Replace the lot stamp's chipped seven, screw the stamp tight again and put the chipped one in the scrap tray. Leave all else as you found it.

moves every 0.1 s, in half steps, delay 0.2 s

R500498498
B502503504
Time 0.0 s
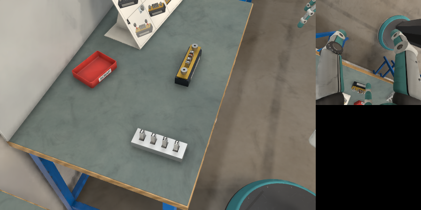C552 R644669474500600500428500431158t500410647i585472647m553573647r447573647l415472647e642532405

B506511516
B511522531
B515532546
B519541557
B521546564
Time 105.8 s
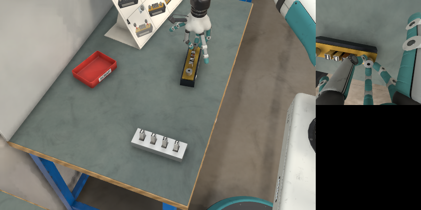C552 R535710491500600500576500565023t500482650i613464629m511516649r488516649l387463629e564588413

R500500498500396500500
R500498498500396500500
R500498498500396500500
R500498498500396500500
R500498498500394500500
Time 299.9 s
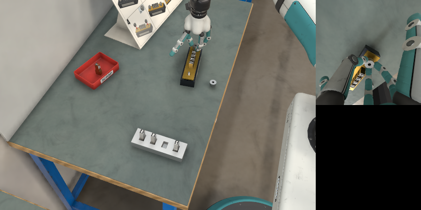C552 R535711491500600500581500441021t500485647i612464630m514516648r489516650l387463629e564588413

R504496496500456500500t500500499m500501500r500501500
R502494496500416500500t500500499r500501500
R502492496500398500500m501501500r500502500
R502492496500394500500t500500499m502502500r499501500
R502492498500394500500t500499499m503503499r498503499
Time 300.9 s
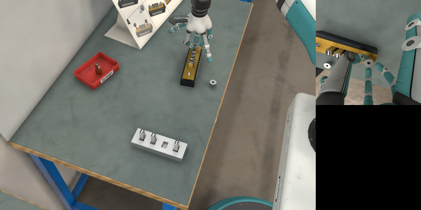C552 R536709491500600500569500572034t500477647i612464630m517521647r485521648l387463629e564587413

R500498498500396500500
R500496498500396500500
R502496498500394500500r500499500
R502496498500394500500
R502498498500396500500
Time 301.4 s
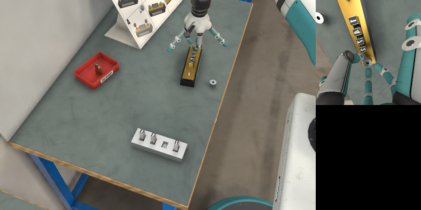C552 R535709491500600500477500597032t500476647i612464630m514520646r486520647l387463629e564587413

R500498498500396500500
R500498498500396500500
R500498498500396500500
R502498498500396500500
R502498498500396500500
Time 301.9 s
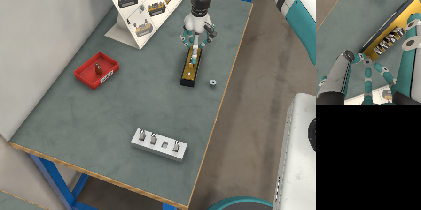C552 R535709491500600500406500533032t500476647i612464630m514519646r486519647l387463629e564587413

R500498498500396500500
R500500498500396500500
R502502498502396500500
R502502498502396500500
R502502498500396500500
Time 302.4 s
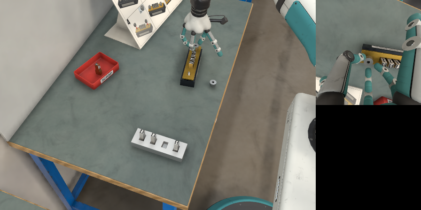C552 R535710491500600500421500439032t500476647i612464630m514519646r486519647l387463629e564588413

R502502498500402500500m501500501
R502500498500440500500
R502498496500480500500
hold
R500498498
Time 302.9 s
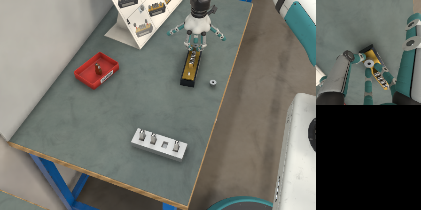C552 R536711491500600500486500401032t500476647i612464630m514519647r486519647l387463629e564589413

hold
R502498498
R504498498
R506496497
R506496497
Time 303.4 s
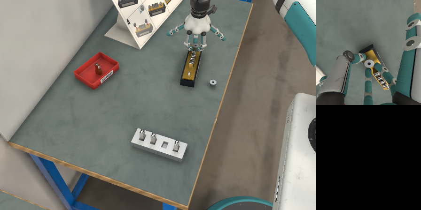C552 R536711491500600500486500401032t500476647i612464630m514519647r486519647l387463629e564589413

hold
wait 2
Rt500505501m498497500r502497500
hold
hold
Rt500507499m498497500r502497500
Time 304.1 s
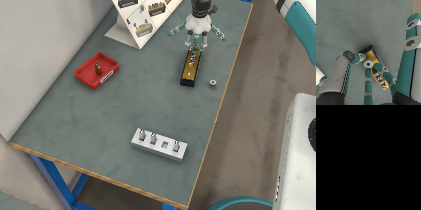C552 R536711491500600500486500401031t500477647i612464630m514519647r486519647l387463629e564589413

Rm498497500r502497500
Rt500508497m498497500
Rt500511495m497498500r502497500
Rt500512494
Rt500513493m497498500r503498500
Rt500514492m498497500
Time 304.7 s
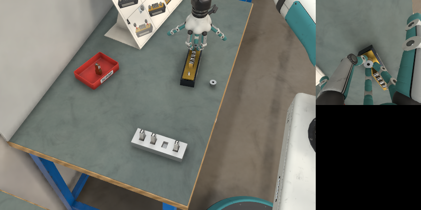C552 R536711491500600500486500401022t500483648i612464630m512516648r488517648l387463629e564589413

Rr502497500
hold
R499498494500504500500
R499498494500530500500
R499498494500556500500
R499498494500570500500
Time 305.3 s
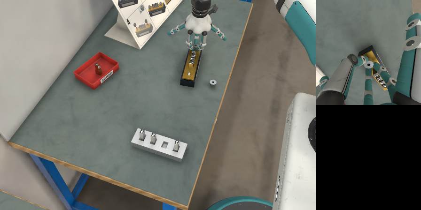C552 R536711492500600500484500401022t500485647i612464630m511517650r488518650l387463629e565589413

R499498492500572500500t500501500
R499498492500572500500t500502499
R499498492500572500500t500503499r502496499
R499498494500572500500t500506497r503497499
R499498494500574500500t500509496m497497499
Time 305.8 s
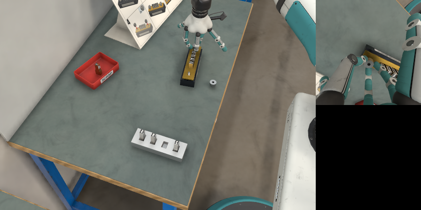C552 R536711491500600500430500428022t500483648i612464630m513516650r488517650l387463629e565589413

R502498496500574500500t500511494
R502498496500572500500
R499498494500572500500
R500498496500572500500
R500496496500572500500t500503499
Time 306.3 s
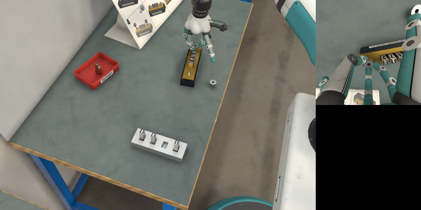C552 R536711491500600500401500489021t500484647i612464630m512515650r489517650l387463629e565588413

R500496496500572500500t500504498
R498498496500572500500t500506498
R500498496500572500500t500508496
R500498496500572500500t500510495r503496498
R500498498502572500500t500511494m497496498
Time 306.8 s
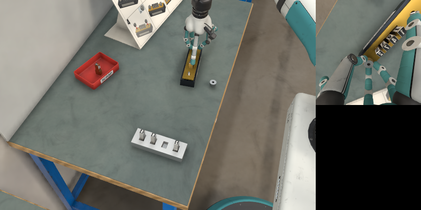C552 R536711491500600500416500554021t500484648i612464630m512515650r489517650l387463629e565588413

R500496498502572500500
R500496498500570500500
R500496500500570500500
R502496500500572500500
R502496500500572502500t500502499
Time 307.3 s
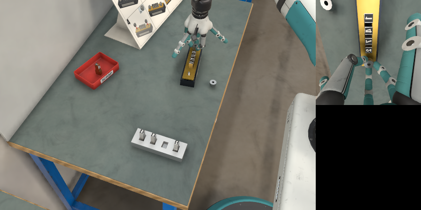C552 R536711491500600500469500595021t500485647i612464630m513515650r489517650l387463629e564588413

R502496500502572500500t500503498
R502496500502572500500t500505498
R502496498500570500500t500508496m495497498
R504496498500570500500t500510496
R504498498500572500500t500511495
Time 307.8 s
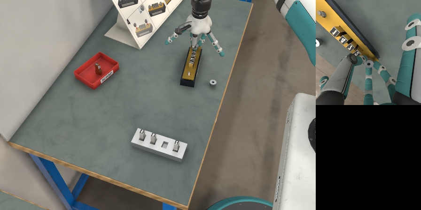C552 R536711491500600500537500593021t500483648i612464630m513514650r490516650l387463629e564588413

R504496498500572500500
R504496500500570500500
R504496500500570500500t500502499
R506496497500572500500t500504497
R506496497502572500500t500506496r503496498
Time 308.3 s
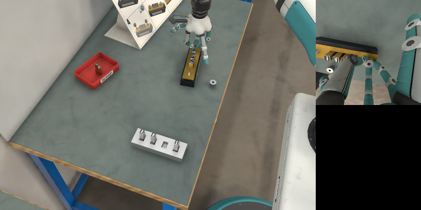C552 R536711491500600500587500549021t500484648i612464630m514515650r490516650l387463629e564588413

R504498498502572500500t500509494r503496498
R504498498500572500500t500513493m496497498
R504496498500572500500m497496498
R506496497500570500500
R506498495500566500500
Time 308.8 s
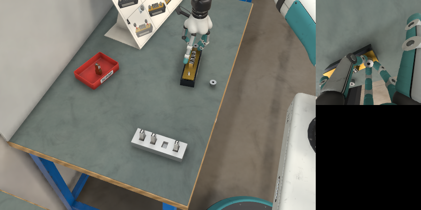C552 R536711491500600500599500483020t500483647i612464630m513514650r490515650l387463629e565588413

R506498495500542500500
hold
hold
Rt500502500m498497499r502497499
R506496495500492500500t500501500m499499500r501499500
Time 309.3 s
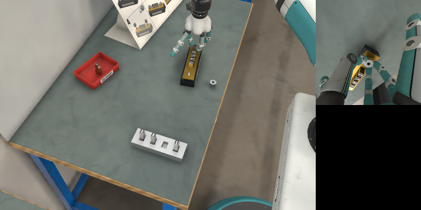C552 R536711491500600500581500441020t500483647i612464630m513514650r490515650l387463629e565588413

R506494495500456500500t500500499m500501500r500501500
R504492498500418498500t500501499r500501500
R502490498500400498500t500501499m501501500r500502500
R502490496500398500500t500501499m502502500r499501500
R501494494500398500500t500499499m503503500r498503500
